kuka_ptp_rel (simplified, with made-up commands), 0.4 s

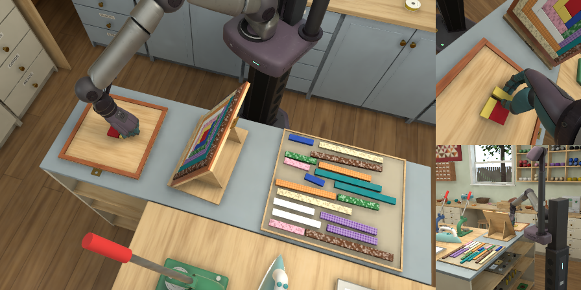R joints 19 65 14 55 3 74 -131, 634 -94 912, 14 -25 -96, -46 84 -29, 17, tips 15 30 125, 23 62 125, 6 62 125, -10 42 59, -21 40 54. Torso joints 745. Base. Camera 819 525 1894, -33 -31 -89, -70 72 1

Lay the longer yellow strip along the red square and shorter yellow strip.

PTP_REL {A1 0.14, A2 0.63, A3 -0.05, A4 -1.10, A5 -0.10, A6 0.53, A7 -0.23}
GRIP(2.1)
SET_thumb({thumb_x -0.1, thumb_y -4.6, thumb_z 1.6})
SET_index({index_x -0.3, index_y 1.1, index_z 0.3})
SET_middle({middle_x 0.1, middle_y 2.0, middle_z 1.0})
